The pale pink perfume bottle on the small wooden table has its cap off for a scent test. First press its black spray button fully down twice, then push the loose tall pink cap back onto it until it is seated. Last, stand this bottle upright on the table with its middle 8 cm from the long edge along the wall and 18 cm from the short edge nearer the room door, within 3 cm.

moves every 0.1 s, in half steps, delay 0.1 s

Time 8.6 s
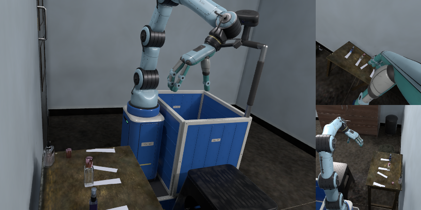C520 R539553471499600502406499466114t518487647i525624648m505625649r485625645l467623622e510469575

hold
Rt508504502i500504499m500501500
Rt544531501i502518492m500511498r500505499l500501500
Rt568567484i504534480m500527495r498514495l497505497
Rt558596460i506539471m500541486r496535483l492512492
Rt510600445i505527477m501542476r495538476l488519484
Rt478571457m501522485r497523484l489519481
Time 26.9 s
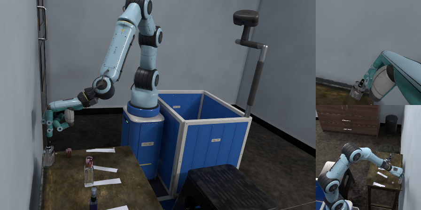C520 R414610461473592473405469490000t525552596i521556648m507552588r488548579l474546571e477488554

R518486516505534487500
R519488518504536485500
R521490521504536485500
R522494523506538484500
R522496525505538482500
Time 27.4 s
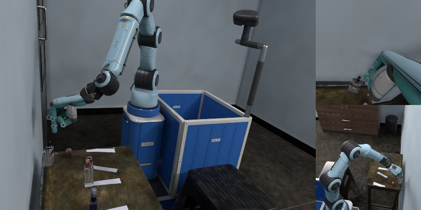C520 R418607464476595481403478512000t525552596i521556648m507552588r488548579l474546571e478486552

R522502525505540482500
R522506525505538482500
R522510523506538484500
R519516522506538484500
R515520519506536484500
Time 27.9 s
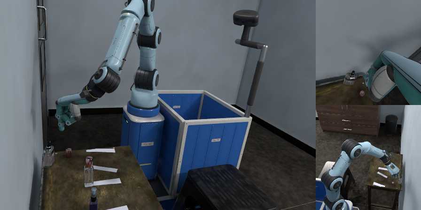C520 R423608469483598489408489538000t525552596i521556648m507552588r488548579l474546571e479485549

R512522517504534485500
R508524514505532487500
R507524510503530488500
R505524506504528489500
R504522505504524489500
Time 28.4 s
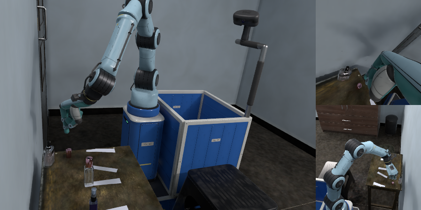C520 R425612472491600495419496558000t525552596i521556648m507552588r488548579l474546571e477488544

R503520503502520490500
R501516502501516493500
R499512503502510495500
R498508501501506497500
hold
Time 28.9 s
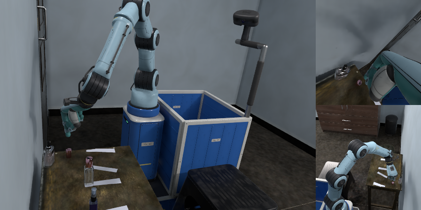C520 R426616473497600498428499569000t525552596i521556648m507552588r488548579l474546571e474491539

hold
hold
Ri499502500
Rt500501509i499511503m500500505
Rt498492532i499526505m499502524
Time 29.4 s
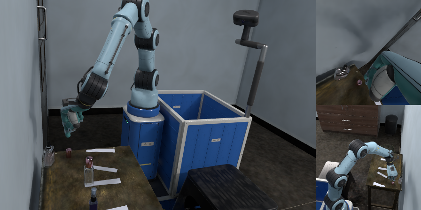C520 R426616472497600498429500570000t525552596i521556648m507552588r488548579l474546571e474491539

Rt495465550i501552504m499527549
Rt494443541i505552500m500564552l501500500
Rt495446518i504540496m501560532
Ri503520496m502541509
Rt499487497i504511497m501518500
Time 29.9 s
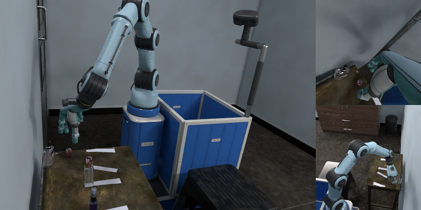C520 R426616473497600498428500570092t519500650i524614651m506606649r488548579l474546571e474491539

hold
hold
hold
R500502500t500506501i500496501m500498500
R500506500t500510501i500492501m500494500
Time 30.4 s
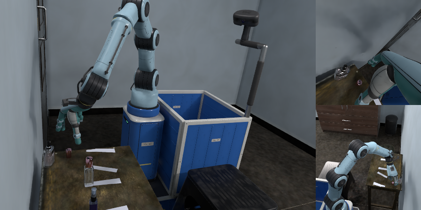C520 R426616473497600498428499570114t518487647i528624648m507624649r488548579l474546571e474491539

R500512500t500512501i500490501m500491500
R500516500t500511500i501490500m500490500
R500522500t500510500i501490500m500490500
R498526501t500510500i500491500m500490500
R498530501t500510500i500491500m500490500
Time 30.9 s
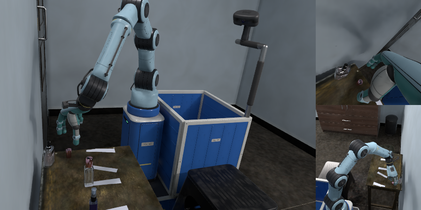C520 R426619472497600498429499570089t518504648i528609650m507612649r488548579l474546571e474493538

R498532501t500511500i500491500m500489500
R500534500t500510500i500491500m500489500
R500536500t500509500i500490500m500489500
R500538500t500509500i500490500m500489500
R500538500t500501499i500498499m500498499
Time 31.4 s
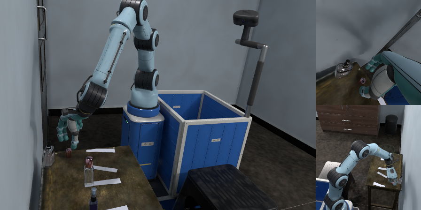C520 R426625472497600498429499570057t518520648i528594650m507594649r488548579l474546571e473496535

R500536500t501514497i499492498m500492498r500501498l501501498
R500532500t500499500i500497500m500497500r500501500l501501500
R498528501t500499500i500499500m500500501r500500501
R498524501t500510498i500494499m500495499r500500499l500500499
R498518501t500499500i500499500m500499500r500499500l500499500
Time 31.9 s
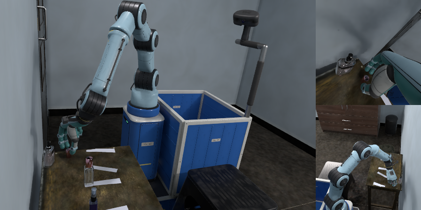C520 R426633472497600498429499570043t518526647i528586649m507586649r488548578l475547571e472499531

R500512500t500502500i500498500m500497499
Rt500493502i500503501m500502501r500500501l500500501
Rt500497501
hold
hold
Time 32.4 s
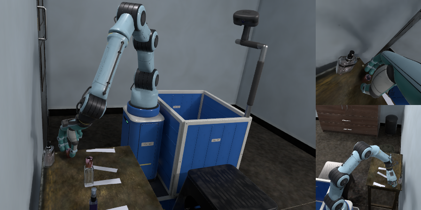C520 R425635472497600498428499570041t518526648i528585649m507585649r488548579l474546571e471501530

Rt500504500i500496500m500497500
R501502502502500499500t500505500i500495500m500495500
Rt500505500i500495500m500495500
Rt500502500i500499500m500499500
Rt500510498i500495499m500496499r500500498l501500498
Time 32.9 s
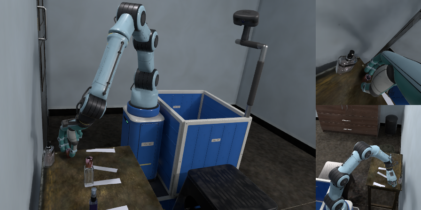C520 R426635473497600498428499570032t518531648i528581649m507581649r488548579l474546571e471501530

Rt500502500i500498500m500498500r499500500l501500500
Rt500504499i500497499m500497499r500500499l501500500
Rt500496501i500501500m500501500r500500501l500500501
Rt500500501i500498501m500498501
Rt500504501i500495501m500494501
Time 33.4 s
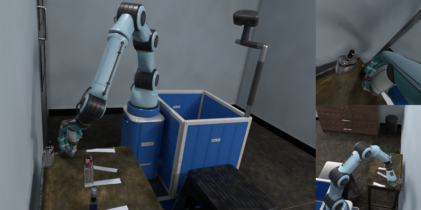C520 R426635473497600499428499570024t518536647i528577648m507578648r488548578l475546570e471501530

Rt500504500i500495500
Rt500505500i500494500m500494500
Ri500498500m500499500
Rt501510497i499495498m500496498r500500499l500500499
Rt502519493i498491496m500492495r500500496l501500497
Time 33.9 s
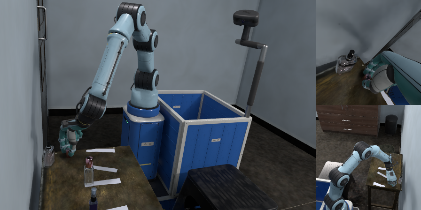C520 R426635473497600499428499570016t518538648i528572650m507571650r488548578l475546571e471501530

Rt502522492i498489496m500490495
Rt502522492i498489496m499490495r500500496l501501497
Rt502522491i498488495m499489495r500500497l501501497
Rt502523491r500500497l501501497
Ri498488496r500501497l500501497
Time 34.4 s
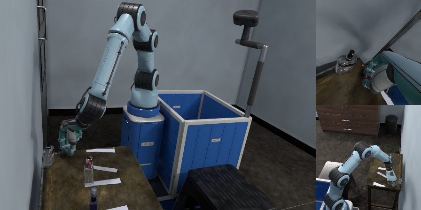C520 R426635473498600499428499570011t518542647i528571649m507571648r488548573l475547566e471501530

Rt502522492r500501497l500500497
Rr500501497l500500497
hold
Rr499501498l500501498
R500498500
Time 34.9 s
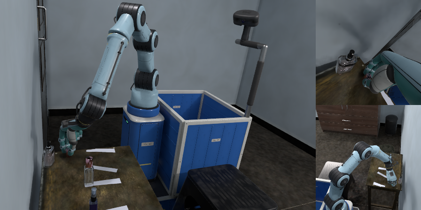C520 R426635473498600499428499570011t518542647i528571649m507571648r489549569l475548562e471501530

R502494499
R502490499r500502499l500501500
R502480499
R500470500
R498460496
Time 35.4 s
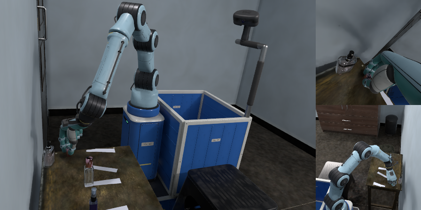C520 R426634473497600499428499570011t518542647i528571649m507571648r488551567l474549561e472500531

R496452495
R494444492
R493438490
R491436484
R487436482
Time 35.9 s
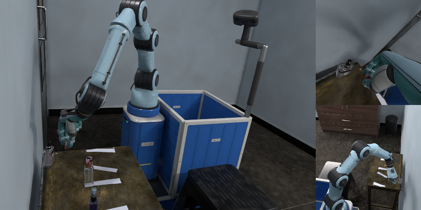C520 R425624471497600498428499570011t518542647i528571649m507571648r488551567l474550561e472496535

R484436479
R481438478
R479444474
R479448472
R478456471
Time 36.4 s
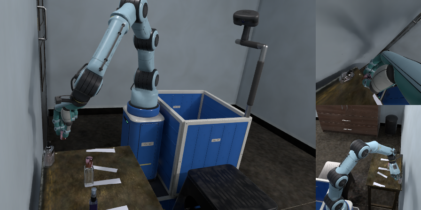C520 R422611467498600499428499570011t518542647i528571649m507571648r488551567l474550561e472492537

R478466471
R478474471
R479484472
R480494476
R481500478
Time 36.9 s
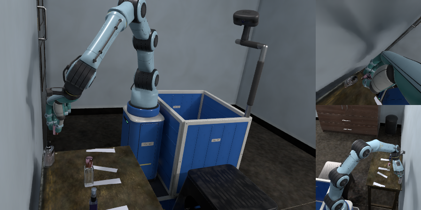C520 R417604461498600499428499570011t518542647i528571649m507571648r488551567l474550561e471493535

R485506481
R487510482t501522492i498487496r500500499
R489514485
R491514489498500501500
R494512492
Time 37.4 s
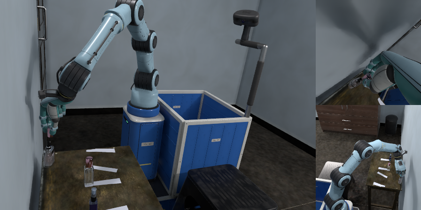C520 R414606457498600499429499570011t518542647i529570649m507571648r488551567l474550561e469496532

R498510495t501521492i497489495
Rt501520493m500490496
hold
Rt502521492i498488496
hold
